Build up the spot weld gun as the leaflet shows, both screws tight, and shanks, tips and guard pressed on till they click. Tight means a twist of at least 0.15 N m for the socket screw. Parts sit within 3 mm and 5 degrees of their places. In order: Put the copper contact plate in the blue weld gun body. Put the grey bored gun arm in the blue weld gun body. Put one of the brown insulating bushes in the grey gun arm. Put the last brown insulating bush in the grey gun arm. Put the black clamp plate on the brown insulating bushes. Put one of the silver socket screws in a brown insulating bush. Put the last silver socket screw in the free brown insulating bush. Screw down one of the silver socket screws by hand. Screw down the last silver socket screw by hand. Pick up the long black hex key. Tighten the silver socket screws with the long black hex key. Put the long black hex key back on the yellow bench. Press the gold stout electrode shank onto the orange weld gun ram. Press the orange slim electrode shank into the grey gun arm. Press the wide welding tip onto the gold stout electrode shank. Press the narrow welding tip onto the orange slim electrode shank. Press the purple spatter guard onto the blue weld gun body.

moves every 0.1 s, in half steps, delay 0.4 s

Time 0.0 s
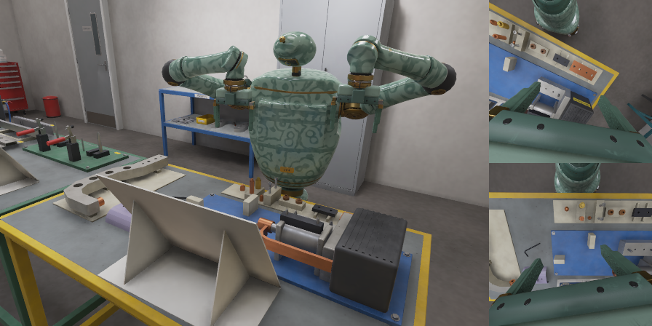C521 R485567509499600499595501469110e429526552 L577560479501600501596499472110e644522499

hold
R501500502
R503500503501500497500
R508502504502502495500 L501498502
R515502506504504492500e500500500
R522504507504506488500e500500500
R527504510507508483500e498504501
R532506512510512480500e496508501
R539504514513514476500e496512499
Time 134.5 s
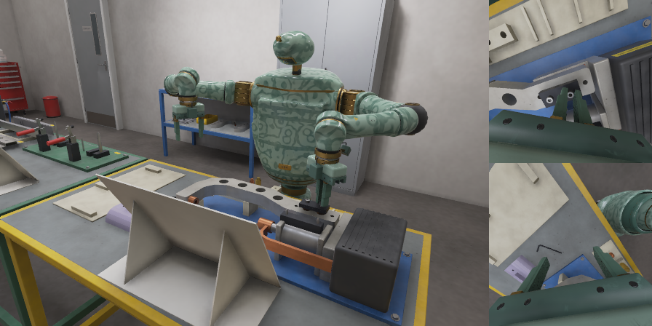C521 R442586538500600498585501553084e416545606 L552606447502600500536499407012e617549477

L500500500500614500500
L500500500498614501500
L500498500498614501500
L500498500500616500500
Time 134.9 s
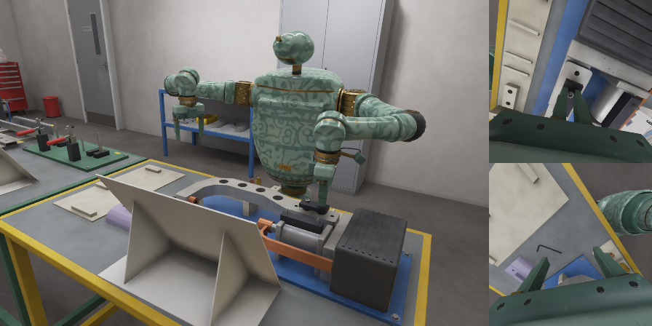C521 R442586538500600498585501553084e416545606 L552606447501600499455500411012e617555477

L500498500500614500500
L500498500501614502500
L500498500501614502500
L500498500499614503500
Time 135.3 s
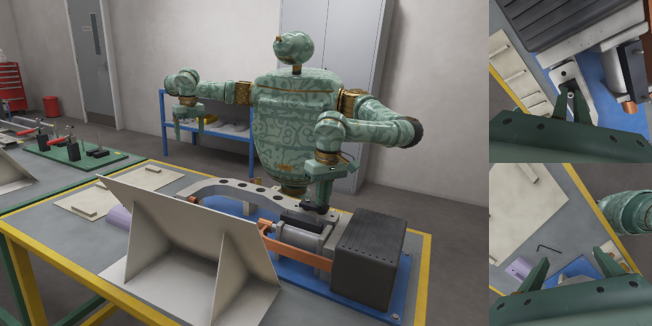C521 R442586538500600498585501553084e416545606 L552606446500600498404500473012e616560477

L500498500498614501500
L500498500500614500500
L500500500500614500500
L501500502501606502500
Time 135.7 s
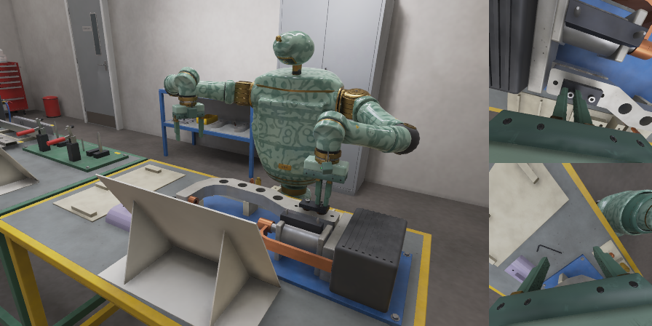C521 R442586538500600498585501553084e416545606 L552606446499600500415499553012e615565478

L500500500501568502500
L500500500500526500500
hold
hold
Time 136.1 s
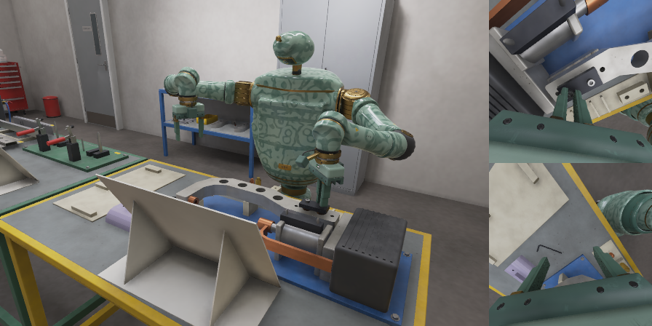C521 R442586538500600498585501553084e416545606 L551606446499600501483499599012e613570478

L500500500500500500515
hold
L501500502
hold
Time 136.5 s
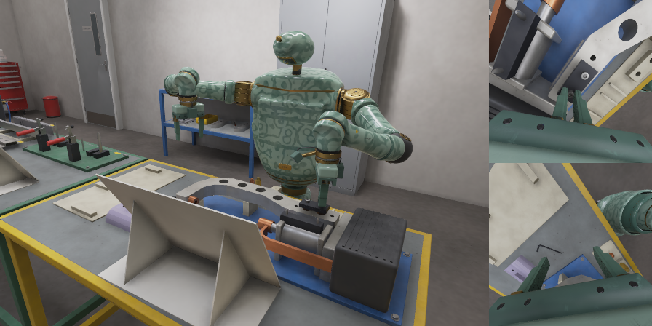C521 R443586539500600498585501553084e416545606 L551606446499600502513499599012e612572479

L501498502500492500500
L500498500500454500500
L500498500498412501500
L502498499498390501500e511478494
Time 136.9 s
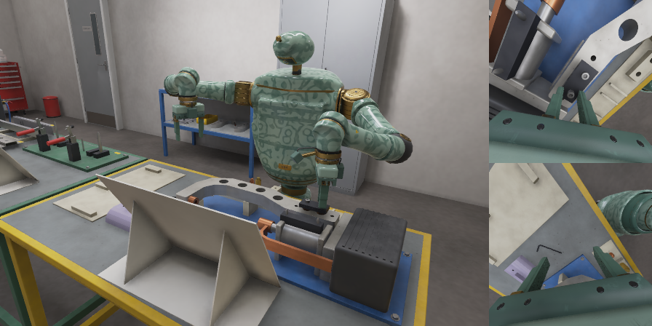C521 R442586538500600498585501553084e416545606 L551606446499600502513499599027e612572479

L502498499500386500500
L500500500500386500500
L501498502500388500500
L501498504500388500500
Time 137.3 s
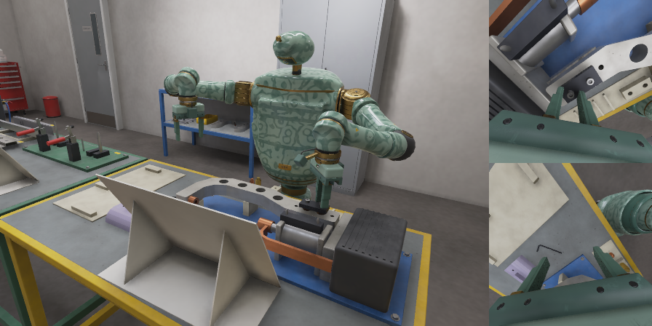C521 R442586538500600498585501553084e416545606 L551606446498600500471499596027e613570478

L501498502500386500500
L500498500500386500500
L502498499500386500500
L503498501500388500500
